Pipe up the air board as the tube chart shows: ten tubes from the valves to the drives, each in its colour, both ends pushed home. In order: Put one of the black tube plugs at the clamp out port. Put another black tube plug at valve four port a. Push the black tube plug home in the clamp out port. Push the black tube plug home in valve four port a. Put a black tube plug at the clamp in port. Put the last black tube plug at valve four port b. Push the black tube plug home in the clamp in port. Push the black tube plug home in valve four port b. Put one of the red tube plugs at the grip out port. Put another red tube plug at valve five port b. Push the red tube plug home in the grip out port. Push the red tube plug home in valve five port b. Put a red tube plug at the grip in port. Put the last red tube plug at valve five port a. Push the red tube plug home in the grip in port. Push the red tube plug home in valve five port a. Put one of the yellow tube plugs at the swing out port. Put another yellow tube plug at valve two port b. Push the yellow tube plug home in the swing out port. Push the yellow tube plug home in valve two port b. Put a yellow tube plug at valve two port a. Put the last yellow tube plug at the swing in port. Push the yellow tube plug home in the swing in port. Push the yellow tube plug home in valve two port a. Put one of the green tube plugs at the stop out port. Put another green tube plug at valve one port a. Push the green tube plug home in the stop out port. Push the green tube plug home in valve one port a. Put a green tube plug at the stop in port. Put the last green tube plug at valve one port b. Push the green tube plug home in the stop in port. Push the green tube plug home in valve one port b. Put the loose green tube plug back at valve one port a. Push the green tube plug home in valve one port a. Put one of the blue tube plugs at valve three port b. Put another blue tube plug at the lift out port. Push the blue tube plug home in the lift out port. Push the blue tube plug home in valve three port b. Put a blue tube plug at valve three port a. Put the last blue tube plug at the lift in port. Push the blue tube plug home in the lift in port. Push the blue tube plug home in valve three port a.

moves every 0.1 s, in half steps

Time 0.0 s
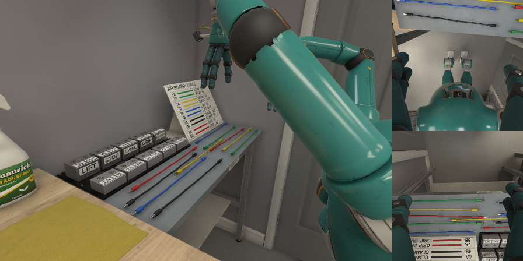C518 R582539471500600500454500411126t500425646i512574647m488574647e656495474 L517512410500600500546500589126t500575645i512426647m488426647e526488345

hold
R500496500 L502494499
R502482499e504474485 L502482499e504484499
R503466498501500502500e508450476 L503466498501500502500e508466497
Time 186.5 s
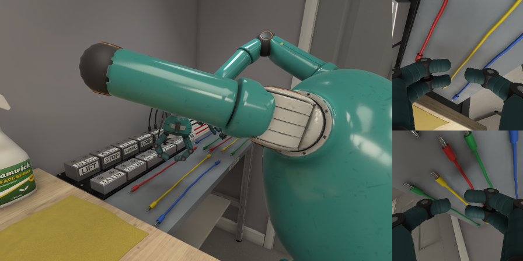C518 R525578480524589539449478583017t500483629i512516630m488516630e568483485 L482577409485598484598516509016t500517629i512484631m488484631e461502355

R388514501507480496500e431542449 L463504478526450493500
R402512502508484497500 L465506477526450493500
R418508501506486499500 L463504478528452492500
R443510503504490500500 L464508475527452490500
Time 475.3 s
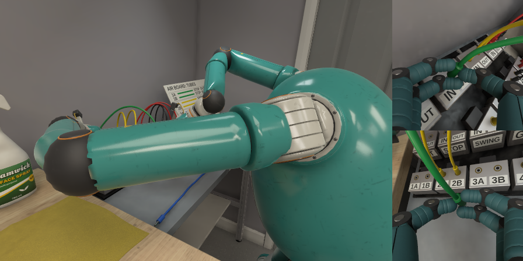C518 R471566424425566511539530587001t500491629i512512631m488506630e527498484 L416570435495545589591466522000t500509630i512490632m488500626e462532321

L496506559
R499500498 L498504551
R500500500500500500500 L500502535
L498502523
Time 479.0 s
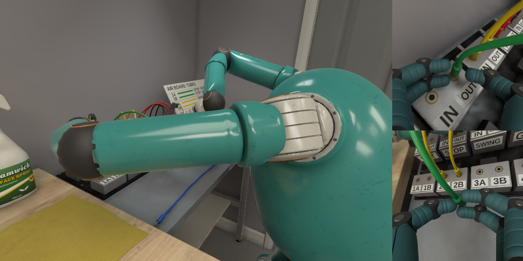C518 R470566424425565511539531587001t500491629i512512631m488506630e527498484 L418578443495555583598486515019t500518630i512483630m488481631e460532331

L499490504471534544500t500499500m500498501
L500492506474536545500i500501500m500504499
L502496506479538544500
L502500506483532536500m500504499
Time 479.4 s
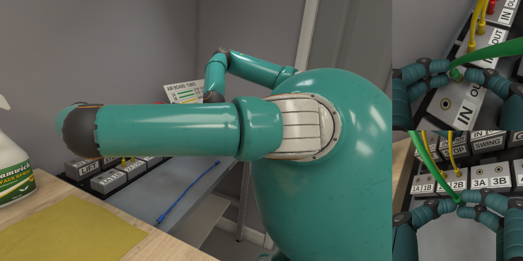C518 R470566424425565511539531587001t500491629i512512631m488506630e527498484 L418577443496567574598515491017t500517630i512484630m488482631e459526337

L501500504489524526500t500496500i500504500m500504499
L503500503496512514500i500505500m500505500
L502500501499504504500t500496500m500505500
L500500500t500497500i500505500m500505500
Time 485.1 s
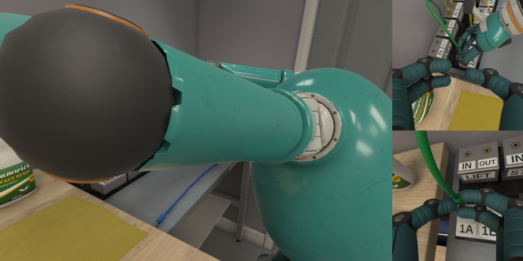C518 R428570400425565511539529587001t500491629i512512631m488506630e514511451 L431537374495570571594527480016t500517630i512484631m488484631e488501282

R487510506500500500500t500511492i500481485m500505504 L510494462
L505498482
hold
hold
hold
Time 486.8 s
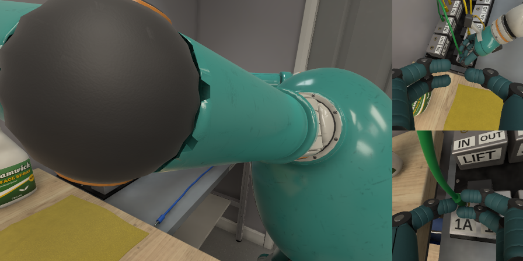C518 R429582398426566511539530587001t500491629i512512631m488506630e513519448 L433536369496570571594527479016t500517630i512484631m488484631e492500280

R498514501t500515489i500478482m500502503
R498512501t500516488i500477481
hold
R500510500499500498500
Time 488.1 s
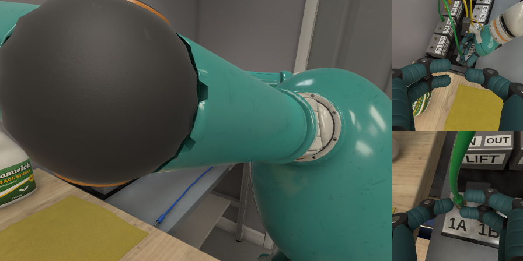C518 R429582399429569510527514595013t500485629i512517631m488512629e513517448 L432536369496570571594526479016t500517630i512484631m488484631e492500280

R499492502542460488500t500497500i500501500m500509502
R496494501545458489500i500499499m500504501
R496496501543458492500i500498499m500501500
R498496499536464496500m500499500
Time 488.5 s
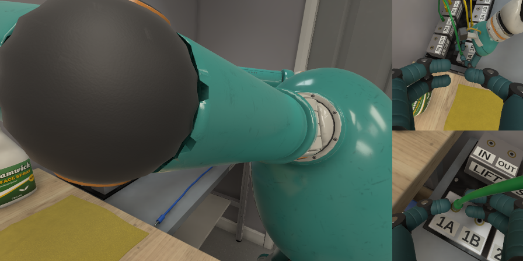C518 R428581399430571511496482598017t500483629i512517631m488517630e514512445 L432536369496570571594526479016t500517630i512484631m488484631e492500280

R498498499527474499500t500505500i500496500m500496500
Ri500495500m500495500
R499502498i500495500m500495500
R499502498500500500500t500503500i500495500m500495500
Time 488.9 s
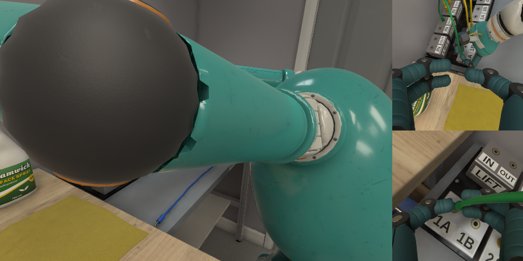C518 R428581398430570511488474596008t500487629i512512631m488512630e514511444 L432536369496570571594526479016t500517630i512484631m488484631e492500280

Rt500503500i500495500m500495500
Rt500503500i500495500m500501500
Rt500498500i500495500m500501500
Rt500498499i500495499
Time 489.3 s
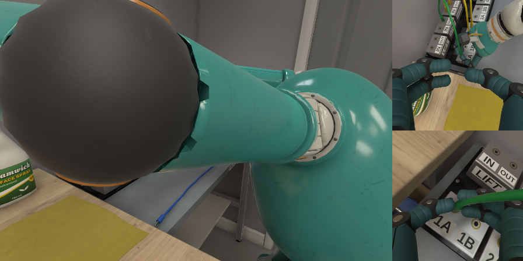C518 R428581398430570511488474596005t500488630i512508631m488512631e514511444 L432536369496570571594526479016t500517630i512484631m488484631e492500280

Ri500494500
R500504500i500495500
R502508499i500495500
R502512499t500508496i500495496m500494497
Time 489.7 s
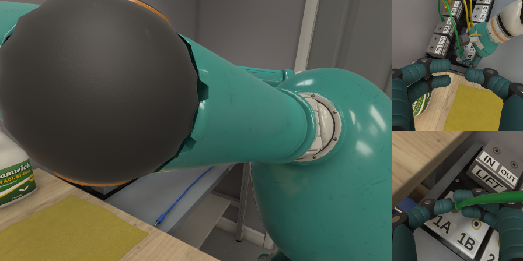C518 R428582398430570511488474596004t500486629i512502631m488512631e514512444 L432536369496570571594526479016t500517630i512484631m488484631e492500280

R502514499t500515491i500491492m500488493
R501518498t500519487i500487489m500484490
R502522501i500488491
R503524503t500516489i500491494
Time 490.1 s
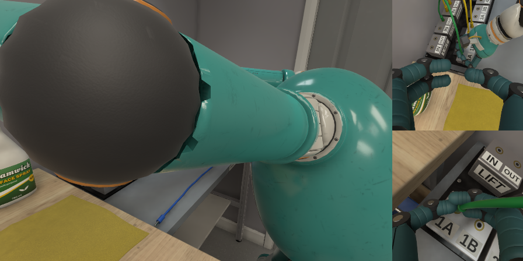C518 R427583398429570510488474596000t500491627i512498626m488513630e514513443 L433536369496570571594527479016t500517630i512484631m488484631e492500280

R503530503
R503532503
R505532503i500492495
R505530503
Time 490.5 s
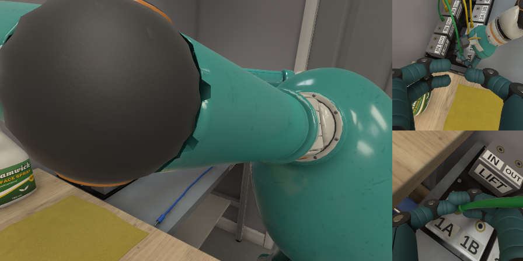C518 R427584398429569511489474596000t500491627i512497626m488513630e514514443 L433537369496570571594526479016t500517630i512484631m488484631e492500280

hold
hold
hold
R503514503t500515490m500482491
R501502502t500510494i500498498m500486494
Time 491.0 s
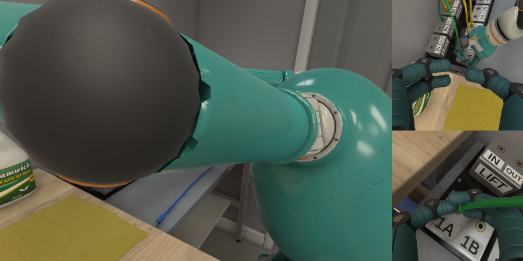C518 R427584398429570511488474596000t500491627i512497627m488513630e513514443 L433537369496570571594526479016t500517630i512484631m488484631e492500280

R499500502t500500499i500510502m500495498
Rt500493502i500518503m500502500
Rt500491503i500519504m500503501
R500500500t500491502i500518504m500504501
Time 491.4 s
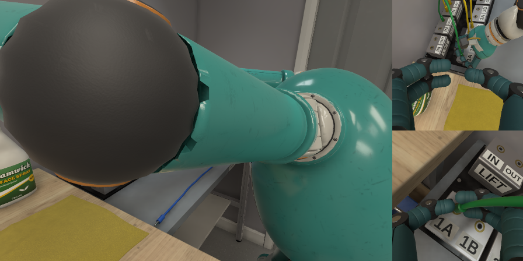C518 R427584398430570511488474596009t500486629i512509629m488515630e513514443 L432536369496570571594527479016t500517630i512484631m488484631e492500280

R502496501t500496501i500513503
R504490501t500499500i500504501m500501500
R504488501t500501500i500498500
R502492501m500499500
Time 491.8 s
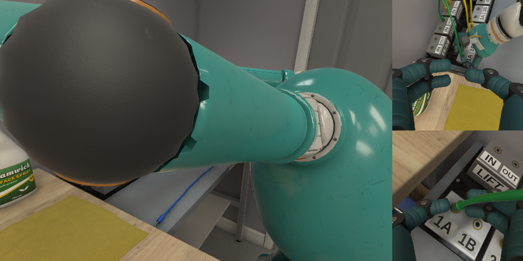C518 R428582398430570511488474596019t500482630i512520631m488517631e514512443 L432536369496570571594527479016t500517630i512484631m488484631e492500280

R500496500
R500500500
Ri500499500
hold
Rt500503500i500496500m500496500
Rt500505500i500495500m500495500
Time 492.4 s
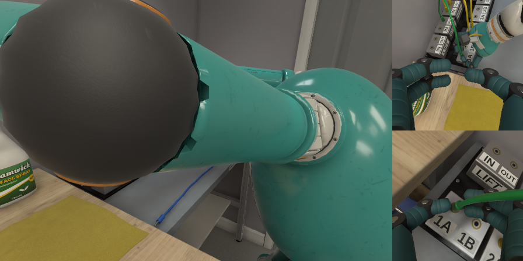C518 R428581398430570511488474596015t500483630i512516631m488515631e514512444 L432536369496570571594527479016t500517630i512484631m488484631e492500280

Ri500495500m500495500
Rt500504500i500495500m500495500
Rt500504500i500495500m500499500
Rt500499500i500495500
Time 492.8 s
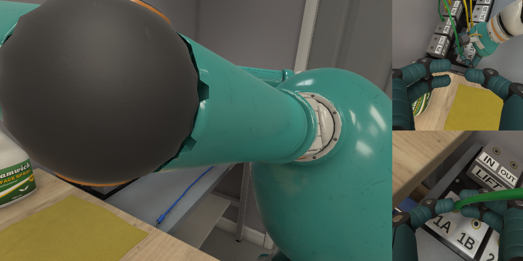C518 R428581398430570511488474596006t500488630i512510631m488511632e514512444 L432536369496570571594527479016t500517630i512484631m488484631e492500280

Ri500494499
Ri500494499
Ri500494499
Ri500494500
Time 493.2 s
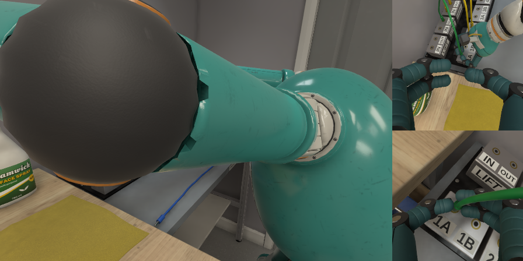C518 R428581398430570511488474596005t500487630i512505631m488511631e514512444 L432536369496570571594526479016t500517630i512484631m488484631e492500280

Rt500504498i500497498m500497498
Rt500512493i500492494m500490495
Rt500518488i500487490m500485491
Rt500519487i500486490m500483490
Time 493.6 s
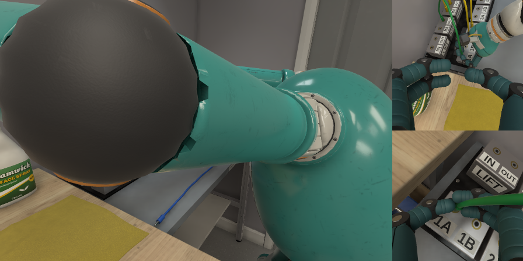C518 R428581398430570510488474596000t500489629i512501629m488512631e514512444 L432536369496570571594526479016t500517630i512484631m488484631e492500280

hold
Rt500516489i500492495m500484491
Rt500513492i500495497m500486493
Rt500514491i500494496m500485492
Rt500516489i500492495m500483491
Rt500518487i500491493m500482489
Rt500519485i500489492m500480488
R501504502
R501508502
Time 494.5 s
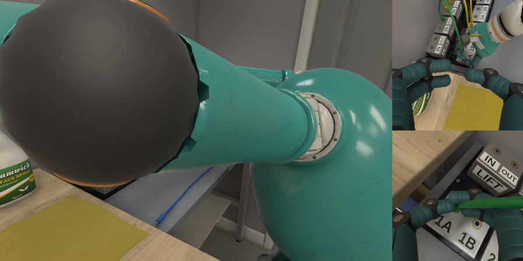C518 R428581398430570510488474596000t500490630i512498628m488512632e514512444 L432536369496570571594526479016t500517630i512484631m488484631e492500280

R501514502
R501518502
R501524502
R501528502
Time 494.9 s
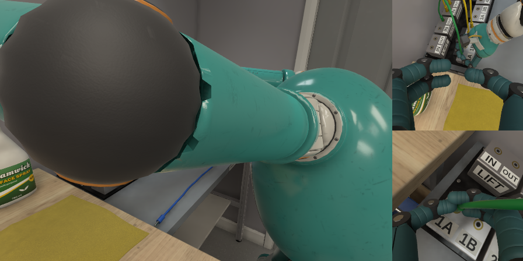C518 R428582398429570511489474596000t500491628i512497627m488513632e514512443 L433536369496570571594527479016t500517630i512484631m488484631e492500280

R501532504
R503530503
R503530503
R503534503
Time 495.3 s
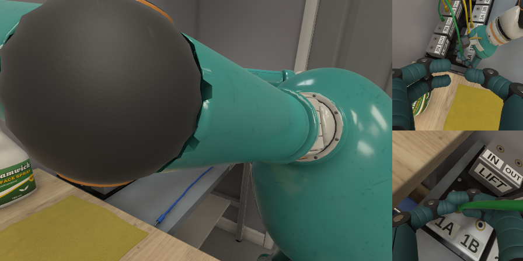C518 R428583398429570511489474596000t500491628i512496627m488513632e514514443 L433536369496570571594527479016t500517630i512484631m488484631e492500280

Rt500518489
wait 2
R503528503t500515490i500494495m500480489
R504526505t500506496i500504500m500489494
R504520505t500495501i500514503m500499498e499502498
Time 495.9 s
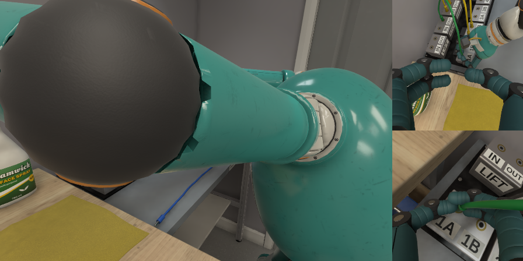C518 R428584398429570511488474596000t500491627i512498627m488514632e513514443 L433537369496570571594526479016t500517630i512484631m488484631e492500280

R504514505t500491503i500517504m500502499
R503506503t500490503i500518504m500503499
R503496503t500494502i500521506
R504490507i500521505
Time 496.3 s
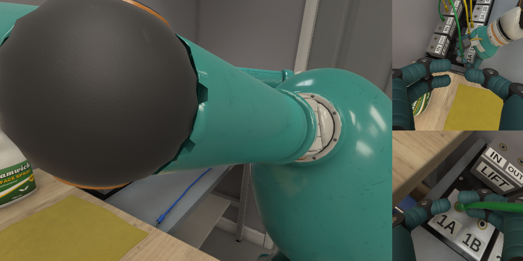C518 R428584398430571511488473596016t500482630i512512629m488518631e514513442 L432536369496570571594526479016t500517630i512484631m488484631e492500280

R506482507i500519505
R515476500t500501500i500508502m500499500
R525472499i500496500m500499500
R540466507503498495500i500492499
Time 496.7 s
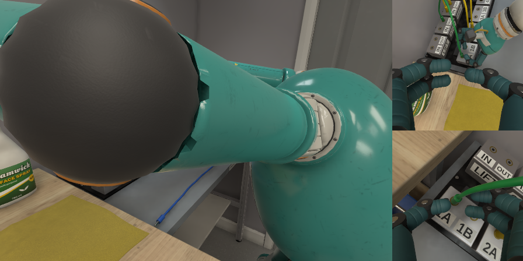C518 R432578398430570511488473596019t500483630i512522632m488517630e514508445 L432536369496570571594527479016t500517630i512484631m488484631e492500280

R554462522505498488500i500492499 L501504502498500501500
R566458539507496481500 L508508506494498500500
R574458555507494475500i500498499 L517514510488496501500
R581462570510494470500 L530526516480492502500
